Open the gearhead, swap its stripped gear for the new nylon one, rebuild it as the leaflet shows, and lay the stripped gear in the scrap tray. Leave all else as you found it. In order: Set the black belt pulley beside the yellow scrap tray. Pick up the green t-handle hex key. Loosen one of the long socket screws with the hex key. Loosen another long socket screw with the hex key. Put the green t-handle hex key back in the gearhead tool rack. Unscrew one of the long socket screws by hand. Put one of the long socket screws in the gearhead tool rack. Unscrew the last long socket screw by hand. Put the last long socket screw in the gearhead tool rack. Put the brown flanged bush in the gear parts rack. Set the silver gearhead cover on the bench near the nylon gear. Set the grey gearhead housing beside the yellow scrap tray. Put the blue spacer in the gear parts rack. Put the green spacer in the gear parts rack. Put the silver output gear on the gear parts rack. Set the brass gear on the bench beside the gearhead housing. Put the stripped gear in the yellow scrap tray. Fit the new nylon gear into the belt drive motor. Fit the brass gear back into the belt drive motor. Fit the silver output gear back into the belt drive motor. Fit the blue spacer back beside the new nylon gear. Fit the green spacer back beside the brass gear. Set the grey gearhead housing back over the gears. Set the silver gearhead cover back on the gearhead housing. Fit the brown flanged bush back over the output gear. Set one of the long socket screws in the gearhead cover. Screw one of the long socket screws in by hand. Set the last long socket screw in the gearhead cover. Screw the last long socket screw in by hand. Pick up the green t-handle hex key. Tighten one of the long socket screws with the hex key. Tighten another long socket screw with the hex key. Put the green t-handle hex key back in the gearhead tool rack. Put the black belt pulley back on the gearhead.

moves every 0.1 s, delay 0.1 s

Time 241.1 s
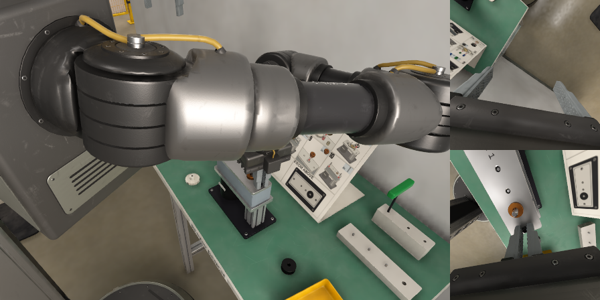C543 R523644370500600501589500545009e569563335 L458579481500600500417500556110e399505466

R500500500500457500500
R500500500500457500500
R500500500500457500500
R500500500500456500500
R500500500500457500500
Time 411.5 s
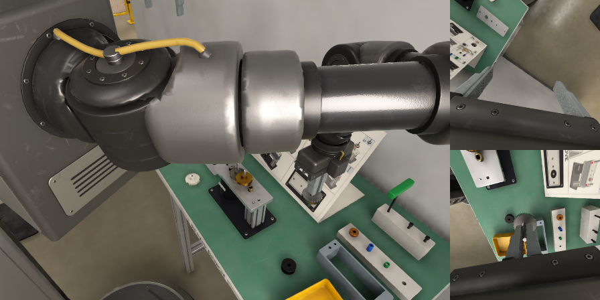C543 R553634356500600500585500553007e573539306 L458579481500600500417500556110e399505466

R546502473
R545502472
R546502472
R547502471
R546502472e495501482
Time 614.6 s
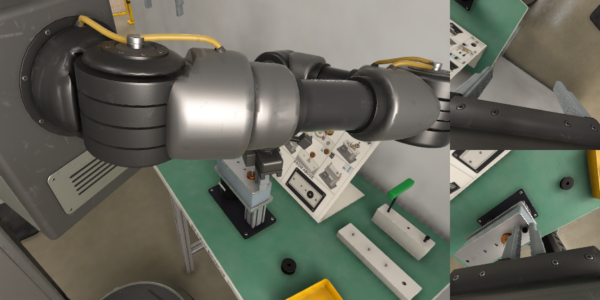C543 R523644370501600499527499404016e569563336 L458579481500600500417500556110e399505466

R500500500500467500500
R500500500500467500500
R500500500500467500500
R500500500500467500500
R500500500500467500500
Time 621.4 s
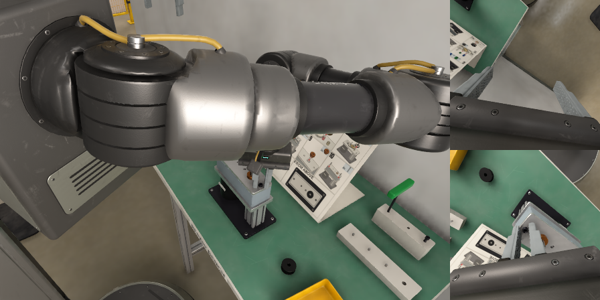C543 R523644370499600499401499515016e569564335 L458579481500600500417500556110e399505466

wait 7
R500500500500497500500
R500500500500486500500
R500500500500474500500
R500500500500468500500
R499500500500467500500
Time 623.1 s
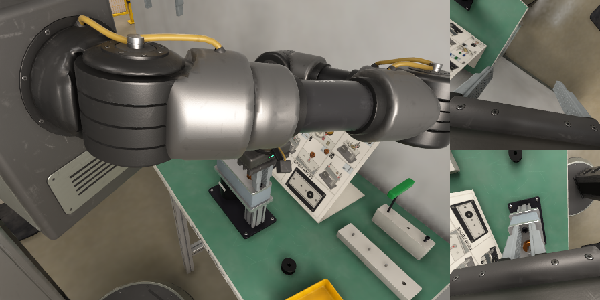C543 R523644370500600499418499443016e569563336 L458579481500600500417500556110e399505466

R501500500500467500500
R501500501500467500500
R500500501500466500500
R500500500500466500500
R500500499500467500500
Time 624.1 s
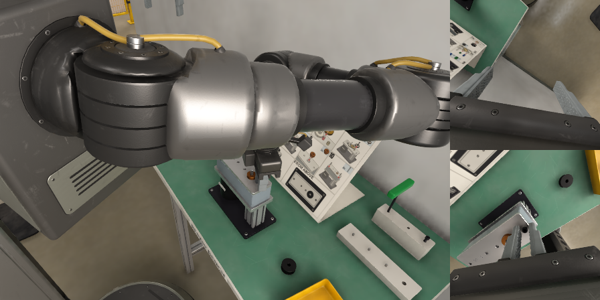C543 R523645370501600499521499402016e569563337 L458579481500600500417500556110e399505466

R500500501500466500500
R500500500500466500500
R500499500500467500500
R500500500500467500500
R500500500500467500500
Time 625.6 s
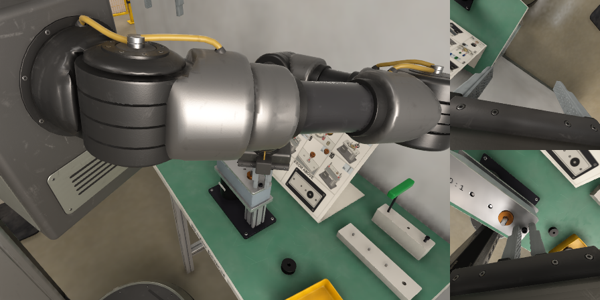C543 R523645370501600501599499485016e569563335 L458579481500600500417500556110e399505466

hold
R500499500
hold
R500500500500500500497
R500500500500500500497
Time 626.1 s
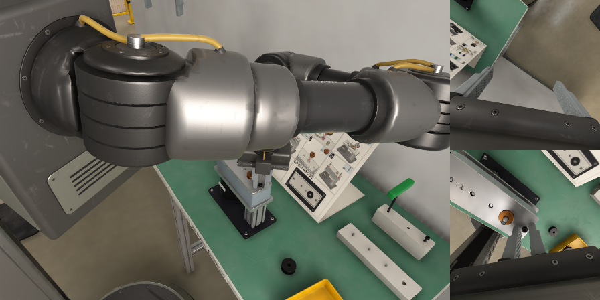C543 R523644370501600501599499485016e569563336 L458579481500600500417500556110e399505466

hold
R500500500500500500497
hold
R500500500500500500497
hold
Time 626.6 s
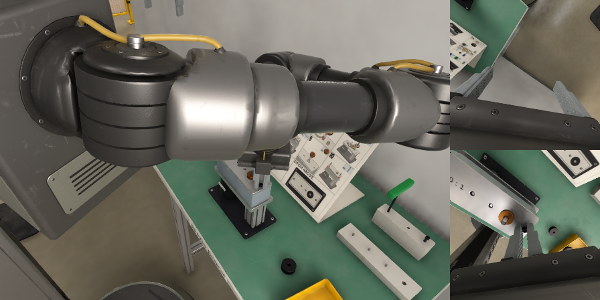C543 R523644370501600501599499485009e569563336 L458579481500600500417500556110e399505466

hold
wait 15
R500500500500504500500
R500500500500518500500
R500500500500533500500
R500500500500541500500
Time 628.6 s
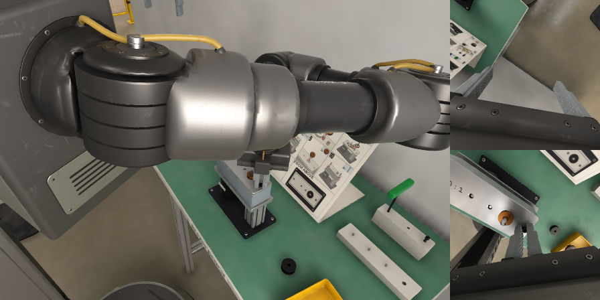C543 R523644370501600501597499476009e569563336 L458579481500600500417500556110e399505466

R500500500500543500500
R500500500500544500500
R500500500500543500500
R500500500500543500500
R500500500500544499500
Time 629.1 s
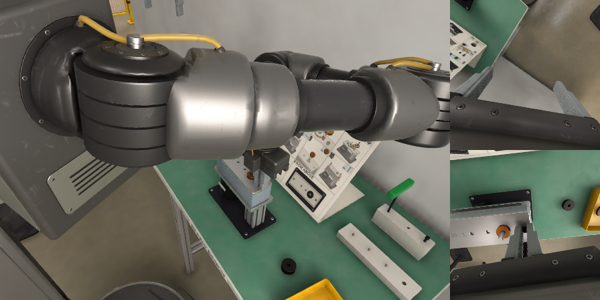C543 R523644370501600500557499418009e569563337 L458579481500600500417500556110e399505466

R500500500500544499500
R500500500500543500500
R500500500500543500500
R500500500500543500500
R500500500500543500500
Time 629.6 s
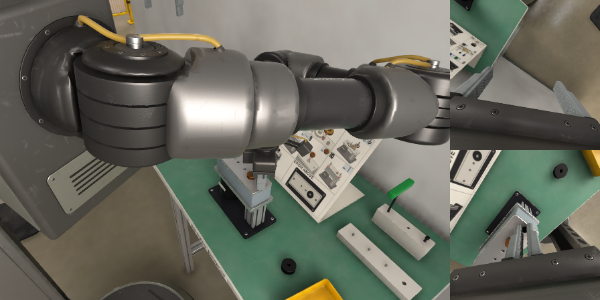C543 R523644370501600499485499401009e569562337 L458579481500600500417500556110e399505466

R500500500500543500500
R500500500500543500500
R500500500500543500500
R500500500500543500500
R500500500500544500500
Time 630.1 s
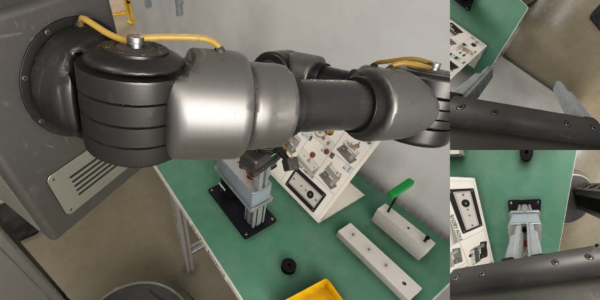C543 R523645370500600498422499437009e569563337 L458579481500600500417500556110e399505466

R500500500500543499500
R500500500500543499500
R500500500500540500500
R500500500501526500500
hold
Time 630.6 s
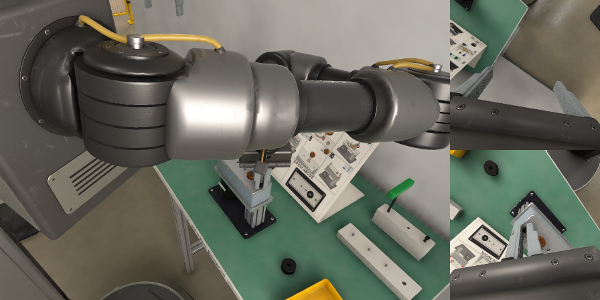C543 R523645370499600498400499505009e569563336 L458579481500600500417500556110e399505466

hold
hold
R500500500500500500507
hold
hold
hold
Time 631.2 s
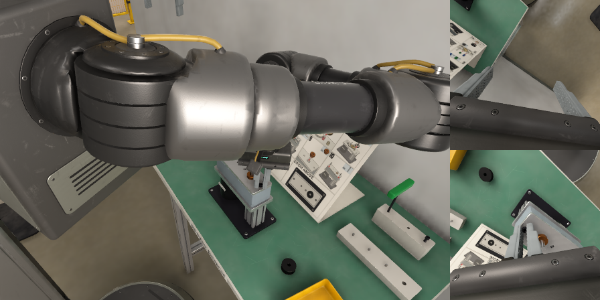C543 R523645370499600499401500515015e569563335 L458579481500600500417500556110e399505466

hold
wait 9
R500500500500497500500
R500500500500486500500
R500500500500474500500
R499500500500468500500
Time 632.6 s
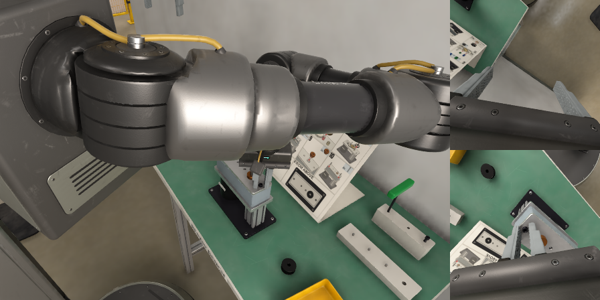C543 R523645370499600499400500503016e569564335 L458579481500600500417500556110e399505466

R499500499500466500500
R500499499500466500500
R500499499500466500500
R500500500500467500500
R500500500500467500500
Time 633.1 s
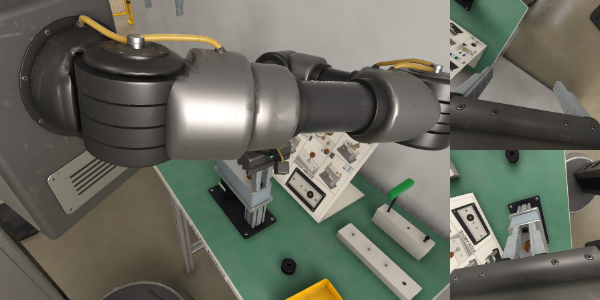C543 R523644370500600499415499448016e569563336 L458579481500600500417500556110e399505466

R500500500500466500500
R500500500500466500500
R500500500500466500500
R500500500500467500500
R500500500500467500500
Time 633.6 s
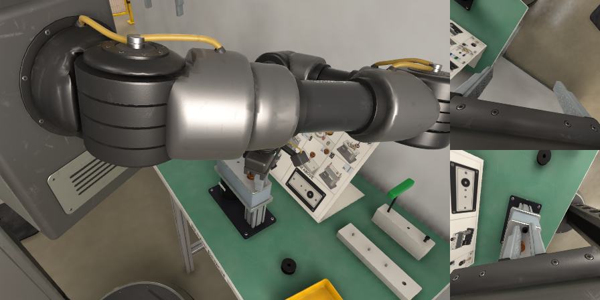C543 R523645370500600499458499409016e569563336 L458579481500600500417500556110e399505466

R500500500500467500500
R500500500500466500500
R500499500500467500500
R500500500500467500500
R500500500500467500500
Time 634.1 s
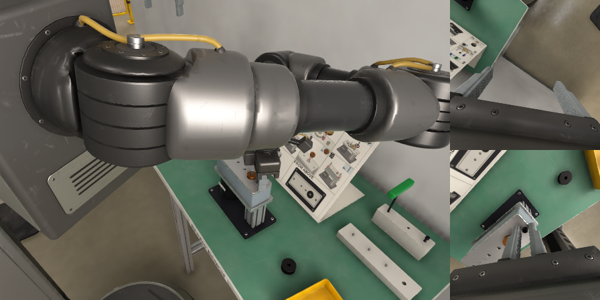C543 R523645370501600499514499401016e569563336 L458579481500600500417500556110e399505466

R500500500500466500500
R500499500500466500500
R500500500500466500500
R500500500500467500500
R500500500500467500500
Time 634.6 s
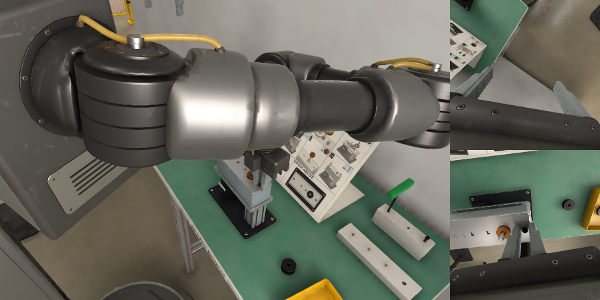C543 R523645370501600500566499425016e569563336 L458579481500600500417500556110e399505466

R500500500500467500500
R499500500500466500500
R499500500500466500500
R500500500500470500500
R500500500500481500500
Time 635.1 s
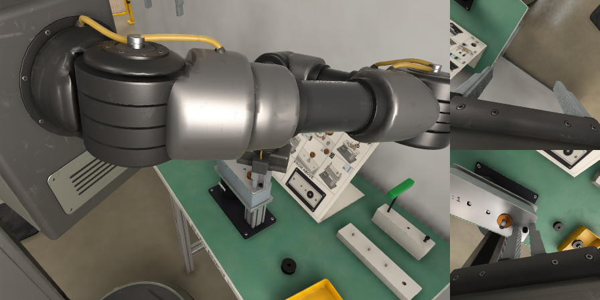C543 R523645370501600500597499474016e569563336 L458579481500600500417500556110e399505466

hold
hold
hold
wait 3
R501500500501500500497
R501500500501500500497
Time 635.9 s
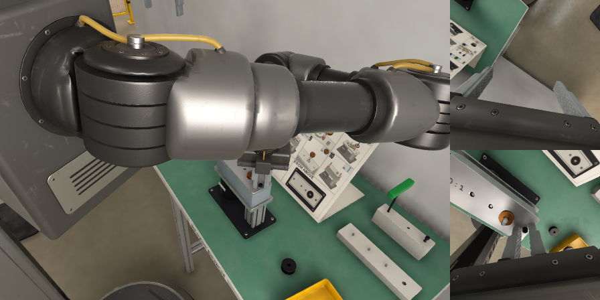C543 R523645370501600500599499485016e569563336 L458579481500600500417500556110e399505466

R500500499500500500500
R499499499500500500497
hold
R500500500500500500497
hold
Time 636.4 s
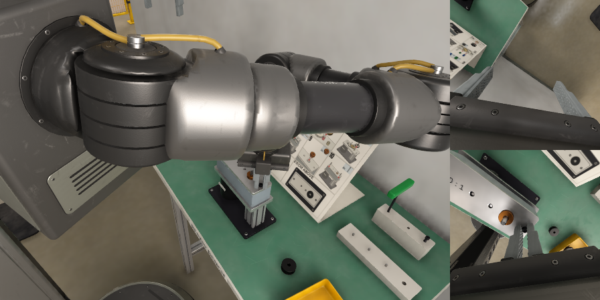C543 R523645370501600501599499485009e569563335 L458579481500600500417500556110e399505466

hold
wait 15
R500500500500503500500
R500500500500516500500
R500500500500530500500
R500500500500538500500
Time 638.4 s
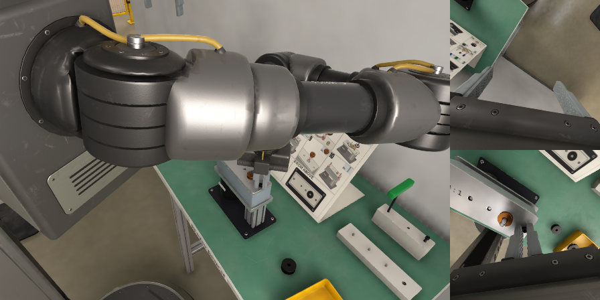C543 R523645370501600501596499471009e569563335 L458579481500600500417500556110e399505466

R500500500500539500500
R500500500500539500500
R500500500500539500500
R500500500500540500500
R500500500500539500500
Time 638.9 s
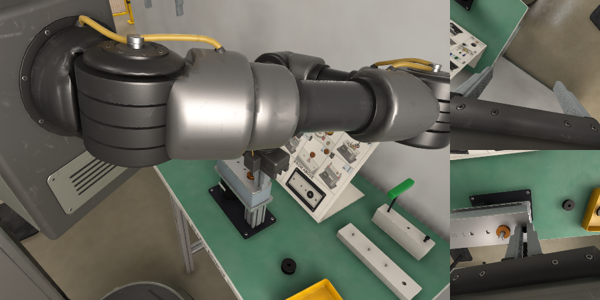C543 R523645370501600500557499418009e569563336 L458579481500600500417500556110e399505466

R500500500500539500500
R500500500500539500500
R500500500500539500500
R500500500500539500500
R500500500500540500500
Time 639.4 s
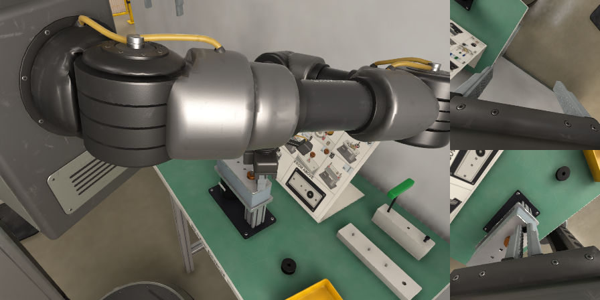C543 R523645370501600499493499400009e569563337 L458579481500600500417500556110e399505466

R500500500500540500500
R500500500500539500500
R500500500500539500500
R500500500500539500500
R500500500500536500500
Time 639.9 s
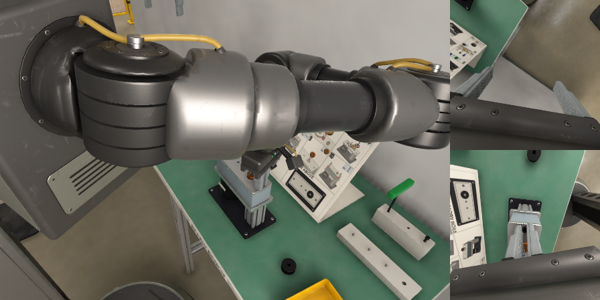C543 R523645370500600499432499427009e569563336 L458579481500600500417500556110e399505466

R500500500500523500500
hold
hold
R500500500500500500507e500495502
hold
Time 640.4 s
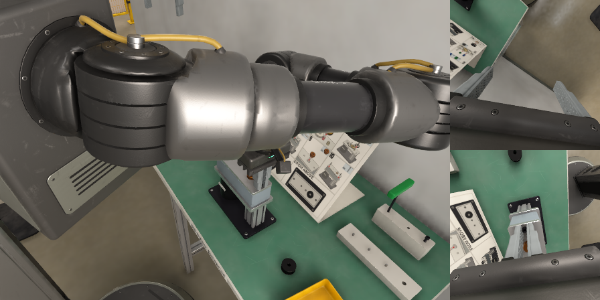C543 R523645370500600499415499448009e569563336 L458579481500600500417500556110e399505466

hold
hold
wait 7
R501494500
R501489500500500500505e502486502
R501485500500498500500e502481504
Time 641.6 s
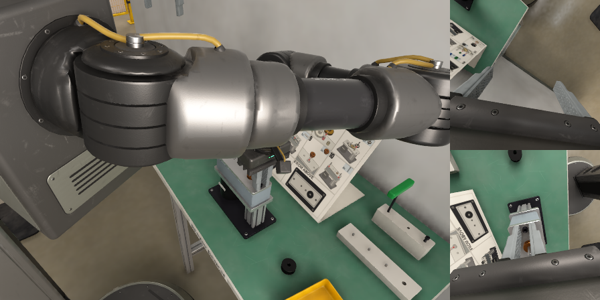C543 R523644370500600499415499448016e569562336 L458579481500600500417500556110e399505467

R500485500500495500500e502480504
R499483500500491500500e501478504
R500482500501487500505e501473503
R502482500501484500505e501473501
R504484498500483500497e503474497
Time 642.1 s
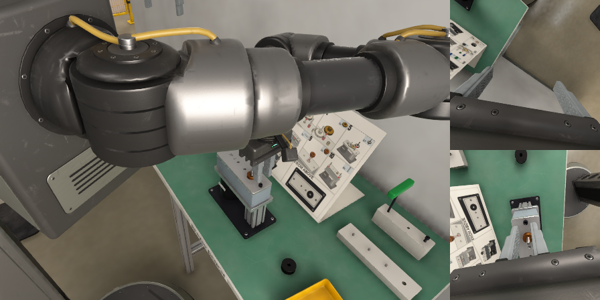C543 R523636370500600500421500439021e570551338 L458579481500600500417500556110e399505466

R508487497500482500500e502476493
R512492494500481500500e503480487
R516496493500482500500e504483483
R518499492500483500500e504485481
R520500492500482500500e504488478
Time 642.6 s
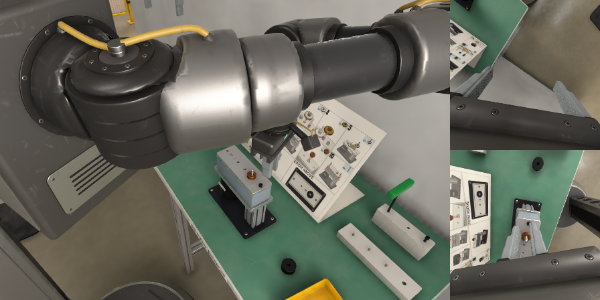C543 R528631368500600500444500417018e571540333 L458579481500600500417500556110e399505466

R522500492500481500500e504493475
R522500491500480500500e504498474
R523500491500480500500
R523501491500480500500
R523501491500480500500
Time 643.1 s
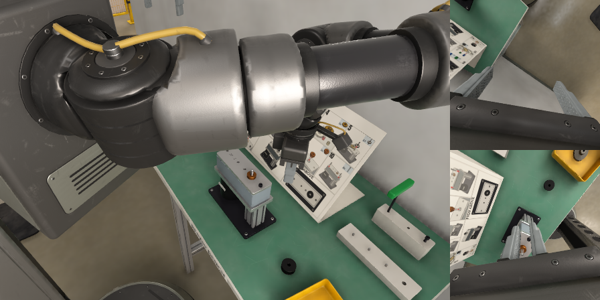C543 R538631364500600500474500404018e573537321 L458579481500600500417500556110e399504467

R523500492500479499500
R523499492500480499500
R523499491500480500500
R523499491500480500500
R522500491500479500500
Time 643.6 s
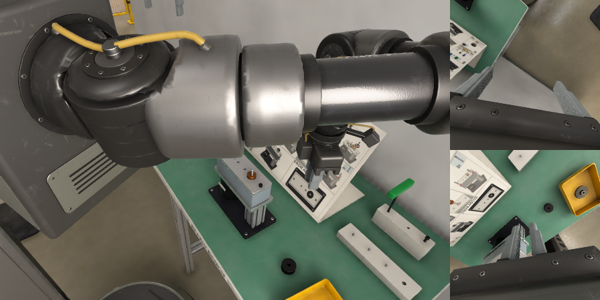C543 R550631360500600500508500400018e573538309 L458579481500600500417500556110e399505467

R522500491500479500500
R522500491500480500500
R523500491500480499500
R522501491500480499500
R522501492500480500500e498498490
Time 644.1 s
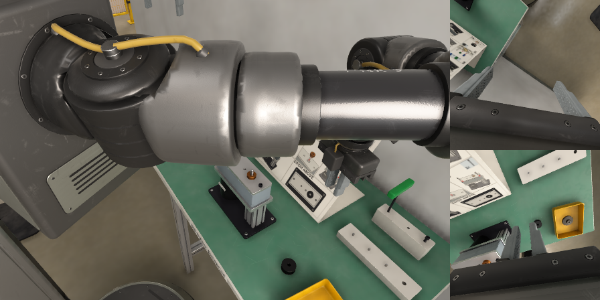C543 R561631355500600500542500409018e573539300 L458579481500600500417500556110e399505467

R522500492500480500500
R523500492500480500500
R522500491500480499500
R521500490500480499500
R522499490500479500500
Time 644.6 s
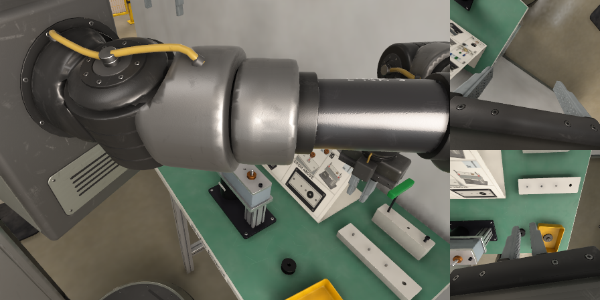C543 R572631351500600500571500429018e572539295 L458579481500600500417500556110e399505466

R522500491500480500500
R523500491500480500500
R523500491500480500500
R523500491500479499500
R522500492500480499500
